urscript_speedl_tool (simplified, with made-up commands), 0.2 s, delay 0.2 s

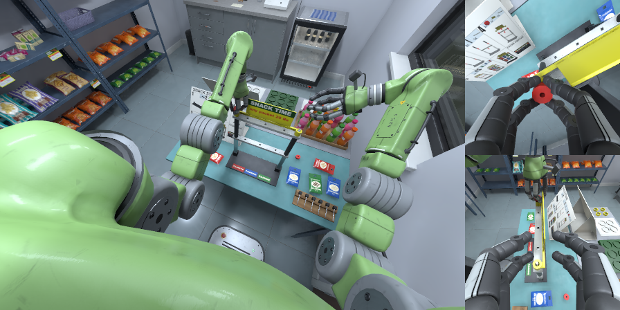R 297 396 442, -74 57 34, 41 -1 91, 30, tips 19 -23 146, 18 23 147, -18 23 147, -18 -23 147. L 20 502 547, 0 100 0, 54 0 -84, 2, tips 19 8 147, 18 -10 148, -18 -9 148, -18 10 148. Base. Camera 917, 0 86 51, 100 0 0

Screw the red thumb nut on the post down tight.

right: speedl(in_tool([-0.001, 0.002, 0.001, 0.00, 0.00, 0.00]), a=5)
right: rq_move(193)
right: set_thumb([0.000, 0.000, 0.000])
right: set_index([0.000, 0.000, 0.000])
right: set_middle([0.000, 0.000, 0.000])
right: set_ring([0.000, 0.000, 0.000])
left: speedl(in_tool([0.001, -0.002, 0.000, -0.01, 0.03, 1.11]), a=5)
left: rq_move(255)
left: set_thumb([-0.001, -0.006, 0.002])
left: set_index([0.000, 0.008, 0.000])
left: set_middle([0.000, 0.007, -0.003])
left: set_ring([0.000, 0.000, 0.000])
set_base([0.000, 0.000, 0.00])
